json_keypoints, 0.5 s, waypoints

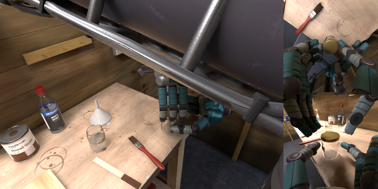R 545 -145 58, 64 76 -11, 77 -64 -1, 84, tips 0 -58 232, 37 159 211, 0 54 235, -37 164 206. L 551 -136 138, 0 0 -100, 64 -77 0, 94, tips 0 63 232, 37 -60 235, 0 -60 235, -37 -60 235. Camera 244 362 604, 56 -60 -56, -76 -65 -7
{"right": {"points": [468.6, -237.1, 70.8, 505.0, -112.2, 58.4, 584.8, -178.6, 57.8], "thumb": [0.0, -57.8, 232.1], "index": [36.8, 159.0, 211.3], "middle": [0.0, 54.3, 234.7], "ring": [-36.8, 164.1, 206.5]}, "left": {"points": [551.2, -136.4, 257.7, 587.6, -180.0, 137.5, 514.4, -92.2, 137.9], "thumb": [0.0, 62.8, 231.8], "index": [36.8, -60.0, 234.8], "middle": [0.0, -59.9, 234.8], "ring": [-36.8, -59.9, 234.8]}}

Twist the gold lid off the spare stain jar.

{"right": {"points": [468.4, -237.5, 70.1, 511.6, -118.2, 57.6, 577.6, -173.1, 57.1], "thumb": [0.0, -47.8, 232.2], "index": [36.9, 163.9, 206.7], "middle": [0.0, 45.0, 234.8], "ring": [-36.9, 164.1, 206.2]}, "left": {"points": [550.6, -136.3, 239.6, 587.1, -179.9, 119.5, 514.0, -92.1, 119.7], "thumb": [0.0, 63.3, 231.5], "ring": [-36.9, -59.7, 234.7]}}
